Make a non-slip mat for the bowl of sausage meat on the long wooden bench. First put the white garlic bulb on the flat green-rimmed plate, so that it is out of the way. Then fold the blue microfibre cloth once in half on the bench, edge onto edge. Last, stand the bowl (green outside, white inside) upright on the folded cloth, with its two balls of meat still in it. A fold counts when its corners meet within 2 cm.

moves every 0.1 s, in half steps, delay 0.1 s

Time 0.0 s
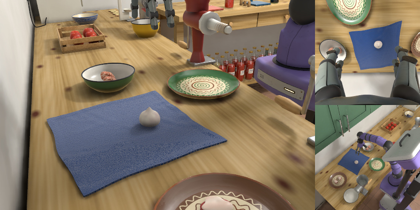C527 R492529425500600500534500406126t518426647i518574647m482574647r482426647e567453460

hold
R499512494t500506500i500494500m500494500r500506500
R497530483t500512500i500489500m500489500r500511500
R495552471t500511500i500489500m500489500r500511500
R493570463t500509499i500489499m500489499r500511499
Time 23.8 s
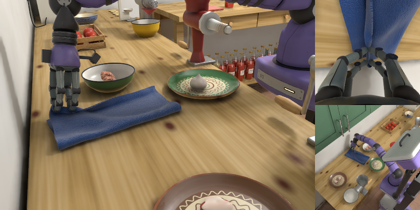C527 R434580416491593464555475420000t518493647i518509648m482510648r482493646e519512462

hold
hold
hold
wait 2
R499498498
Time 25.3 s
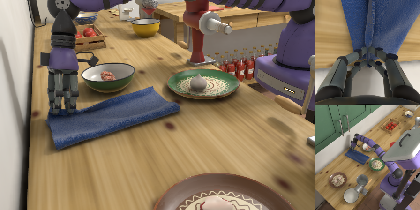C527 R433580416491593464555475420003t518490646i518509646m482511647r482491645e518514461

R500494500t500486500i500517500m500516500r500482500
R503492501t500495500i500508500m500507500r500492500
R505482504i500502500m500502500r500498500
R506470510t500501500i500498500m500498500r500502500
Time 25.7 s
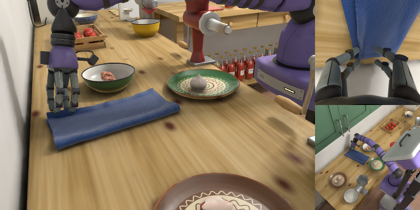C527 R433579416491593464555475420037t519473646i518527646m482527646r482473646e519512462

R509454520t500507499i500490498m500490498r500510498
R516446532t500509498i500487497m500487497r500513497
R524452553506502499500t500495502i500502502m500502502r500498502
R530468573514502497500t500466505i500534506m500534506r500467506
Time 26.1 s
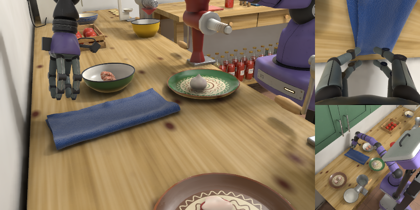C527 R436569422490593465555475420021t519480645i518517645m482518644r482482645e522500467

R531482583519502494500t500449502i500550503m500552503r500448503
R532490588519502494500t500459498i500547498m500545498r500455498
R533494590518502495500m500527495r500472495
R534492591518502495500t500491498
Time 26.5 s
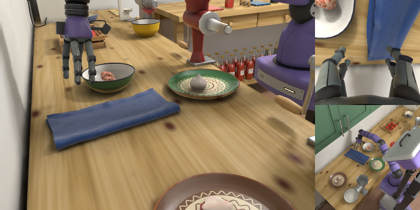C527 R443566440493597478552484416119t519431648i518566649m482566649r482434649e527488474

R533492590519502494500t500496499
R532494588519502494500
R530494582518502495500m500501500
R528494576516502496500t500501500
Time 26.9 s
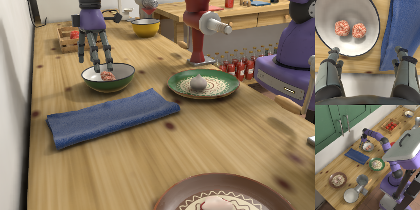C527 R450565460497600491550494414126t519425647i518573647m482573647r482426647e532481479

R522496559511500496500
R514498540510500497500
R506500519
hold
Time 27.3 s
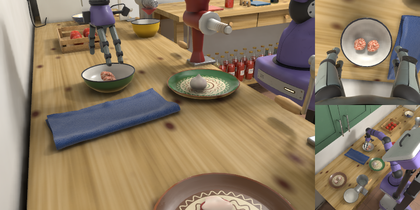C527 R454564472500600500550500413126t519426647i518573647m482574647r482426647e534478481

hold
Ri500501500
Rt500495498i500505498m500505498r500495498
Rt500486492i500514493m500514493r500486493
Rt500478485i500523486m500523486r500477486
Rt500478483i500524484m500523484r500477484
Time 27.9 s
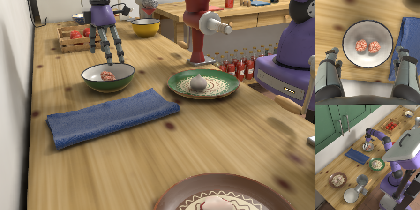C527 R454564472500600500550500413126t519417642i518582643m482582643r482418643e534479481

Rt500485487m500517487
Rt500493493m500509493r500491493
Ri500503497
hold
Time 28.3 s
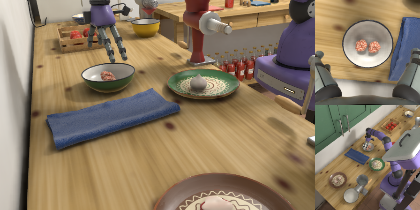C527 R454564472500600500550500413126t519399627i518602629m482602629r482398629e534479481

R502502499
R503518501
R503536501
R501542502
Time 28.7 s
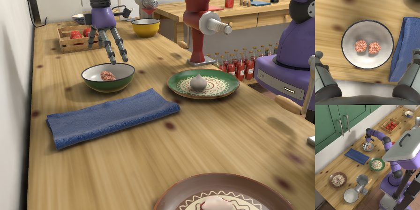C527 R455568472500600500550500413126t519399627i518602629m482603629r482397629e534479481

R500540500
R502540499
R500538500
R500536500
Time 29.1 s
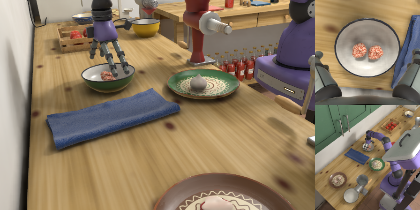C527 R455577472500600500550500413126t519399627i518602629m482603629r482397629e531483481

R500530500
R500516500
R500506500
hold
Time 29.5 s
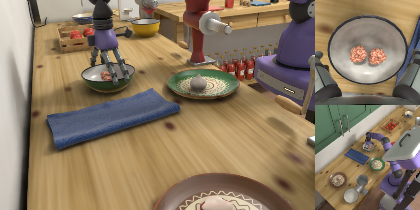C527 R455581472500600500550500413126t519399627i518602629m482603629r482397629e530484481

Rt500503502i500497502m500497502r500504502
Rt500508507i500490506m500490506r500510506
Rt500512510i500487509m500487508r500513508
Rt500512509i500487508m500488507r500512507
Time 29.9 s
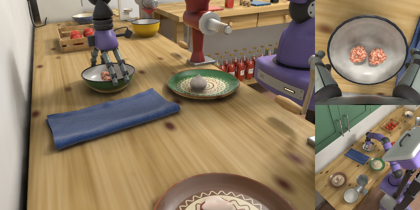C527 R455581472500600500550500413126t519406633i518594634m482594634r482406634e530484481

Rt500503501i500497502m500498501r500503502
Rt500505502i500490504m500490505r500510505
Rt500512506i500479509m500478510r500521509
Rt500517508i500473510m500472512r500528511
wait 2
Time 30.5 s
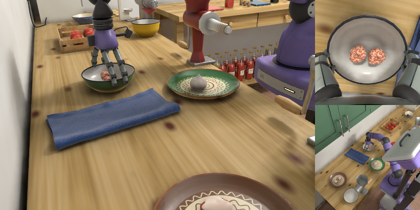C527 R455581472500600500550500413126t519412637i518587638m482589637r482412637e530484481

R501478495
R504456486
R506440467
R511440447
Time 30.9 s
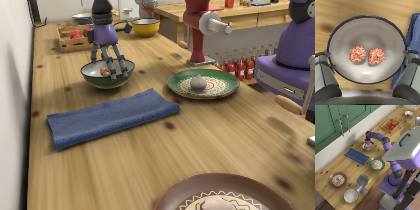C527 R456574468500600500550500413126t519412637i518587638m482589637r482412637e532481480

R517460428
R519480416
R518492411
R519494408
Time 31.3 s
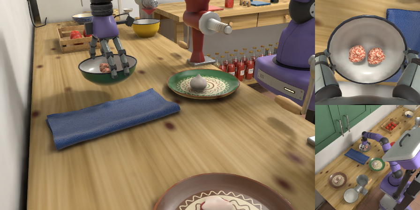C527 R459569451500600500550500413126t519412637i518587638m482589637r482412637e535477471

R520496410
R520496410
R519498413
R517504421
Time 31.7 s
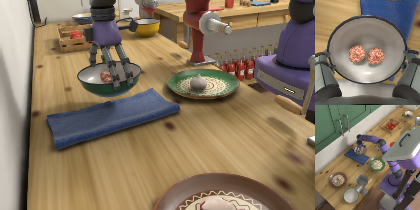C527 R463568431500600500550500413126t519412637i518587638m482589637r482412637e536478462

R513520442
R508534466
R505538481
R503534489
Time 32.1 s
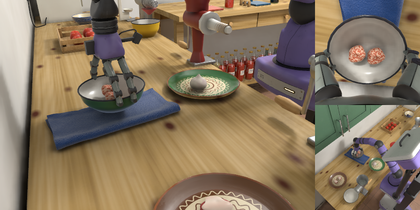C527 R465575422500600500550500413126t519412637i518587638m482589637r482412637e534481456

R502522496
R502514499t499516507i500477509m500476510
R500506500
hold
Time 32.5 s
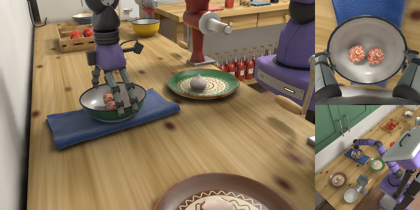C527 R465579421500600500550500413126t519412637i518587638m482589637r482412637e533482456

hold
Rt499508504i500489505m500488506r500513506
Rt501500500i500500501m500500501r500500501
R500498500t500499499i500501499m500501499r500499499
Rt500498499i500501499m500501499r500498499
R500496500t500498498i500501499m500501499r500498499
R500494500t500497498i500503499m500503499r500497499
R500484500t500491493i500512493m500510494r500490494
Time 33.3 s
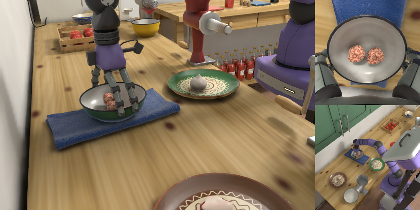C527 R465578421500600500550500413126t519409634i518590636m482592635r482408635e534482456

R501472502
R501454502t499493495r500493495
R503440501i500504498m500503498
R511434503i500502499
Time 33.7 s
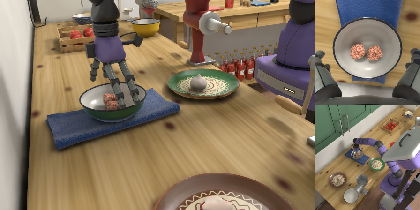C527 R465571421499600500550500413126t519400628i518600630m482601630r482399630e536479457

R520434507t500499499i500501499r500499499
R530434513
R537440516
R533454513
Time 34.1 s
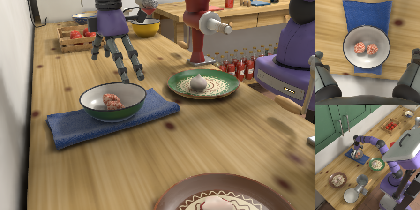C527 R471557423499600500550500413126t519399627i518602629m482602629r482399629e544469460

R523468508
R511484503
hold
hold
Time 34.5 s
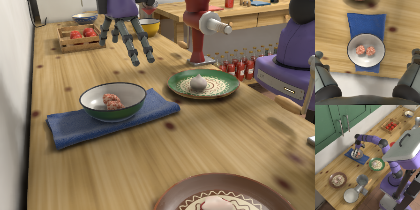C527 R475551425499600500550500413126t519399627i518602629m482602629r482399629e547466461

hold
hold
hold
hold
